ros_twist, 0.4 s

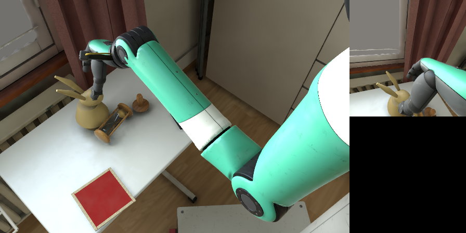R 476 -411 852, 41 10 -91, 24 -97 0, 80, tips 21 7 153, 30 107 154, 6 109 155. Camera 277 177 1525, -3 -56 -83, -100 5 0

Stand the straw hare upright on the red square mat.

twist: {linear: {x: 0.027, y: 0.008, z: -0.105}, angular: {x: 0.00, y: 0.00, z: 0.00}}
gripper: {position: 0.066}
thumb: {thumb_x: 0.000, thumb_y: 0.010, thumb_z: 0.000}
index: {index_x: 0.000, index_y: -0.016, index_z: 0.000}
middle: {middle_x: 0.000, middle_y: -0.013, middle_z: 0.000}
